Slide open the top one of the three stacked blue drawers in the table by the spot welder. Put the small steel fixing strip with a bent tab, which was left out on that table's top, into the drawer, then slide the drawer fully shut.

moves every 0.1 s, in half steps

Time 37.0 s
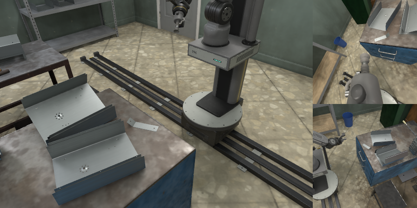C537 R519583492481551416408519533040e585502570

hold
R490512504498502501500
R478530509496504500500
R460552516493508500500
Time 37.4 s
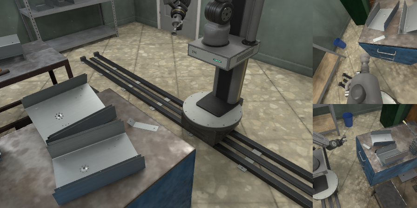C537 R516588493479549415408520534040e581502567

R446570520490510499500
R437578524488510500500
R432580527487508499500
R430578528488508496500
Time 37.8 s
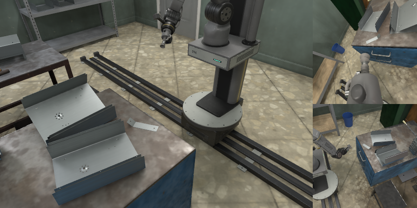C537 R502605498474542413411524538040e558506556

R430578528488508496500
R432578527489510498500
R432580527489510498500
R433582526489512498500
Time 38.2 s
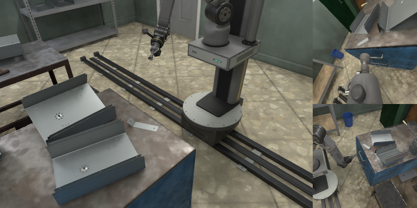C537 R488620503469535412414529542040e533520549

R438584525488514500500
R442586525489514502500
R444590524489516505500
R447590524490520506500
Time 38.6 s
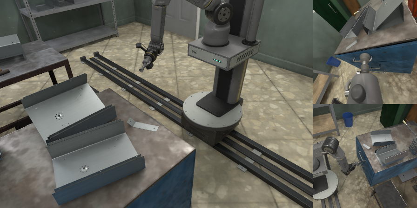C537 R475639509460527413418532548040e514541549

R448592523491522508500
R453594523489522509500
R455596522489522509500
R452594521489520509500e469616510
